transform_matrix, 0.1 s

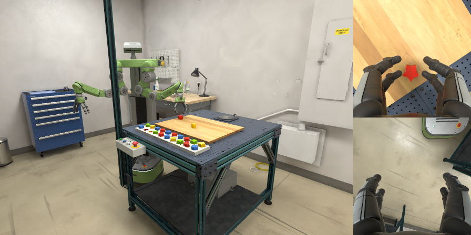R 451 -364 89, 0 0 -100, 0 100 0, 126, tips 18 -74 147, 18 74 147, -18 74 147, -18 -74 147. L 193 575 92, 30 16 -94, 46 -89 0, 46, tips 18 31 146, 18 -31 147, -18 -31 146, -18 31 147. Base. Camera 1911 1185 523, -90 -34 -25, -35 94 -1
right matrix: -1.000 0.000 -0.002 0.451 0.000 1.000 0.000 -0.364 0.002 0.000 -1.000 0.089; gripper: 0.126; thumb: 0.018 -0.074 0.147; index: 0.018 0.074 0.147; middle: -0.018 0.074 0.147; ring: -0.018 -0.074 0.147
left matrix: 0.834 0.460 0.305 0.193 0.431 -0.888 0.161 0.575 0.345 -0.003 -0.939 0.092; gripper: 0.046; thumb: 0.018 0.031 0.146; index: 0.018 -0.031 0.147; middle: -0.018 -0.031 0.146; ring: -0.018 0.031 0.147
base: 0.000 0.000 0.000

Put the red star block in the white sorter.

right matrix: -1.000 0.000 -0.001 0.451 0.000 1.000 0.000 -0.364 0.001 0.000 -1.000 0.089
left matrix: 0.830 0.468 0.302 0.194 0.438 -0.884 0.164 0.576 0.344 -0.003 -0.939 0.087
